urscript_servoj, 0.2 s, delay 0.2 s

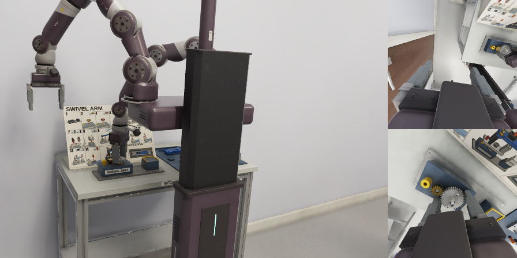R joints -57 56 36 63 0 25 13, 298 179 67, 0 0 -100, 71 -71 0, 60. L joints 54 19 13 113 -1 35 -53, 268 474 312, 0 1 -100, 0 -100 -1, 94. Torso joints 855. Base. Camera -1060 650 551, 83 -52 -23, -51 -86 7
servoj([-0.9971, 0.9752, 0.6313, 1.0938, -0.0071, 0.4376, 0.2203]) # right
rq_move(91) # right
servoj([0.9363, 0.3374, 0.2192, 1.9718, -0.0100, 0.6079, -0.9284]) # left
rq_move(0) # left
set_torso([0.855])
set_base([0.000, 0.000, 0.0000])

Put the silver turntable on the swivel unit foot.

servoj([-0.9676, 0.7997, 0.6782, 1.2354, -0.0053, 0.4231, 0.1454]) # right
rq_move(93) # right
servoj([0.9352, 0.3360, 0.2193, 1.9732, -0.0105, 0.6075, -0.9269]) # left
set_base([0.000, 0.000, 0.0002])
